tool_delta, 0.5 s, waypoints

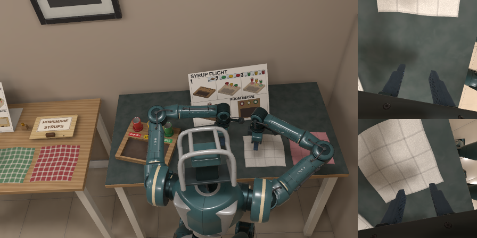R 239 1437 1043, 0 100 -1, -21 0 -98, 44. L 84 1433 1080, 0 100 0, -21 0 -98, 45. Base. Camera 1547, -7 76 65, 100 10 0

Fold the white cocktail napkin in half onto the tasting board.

R500500500500500499500 L500500500 B509418550
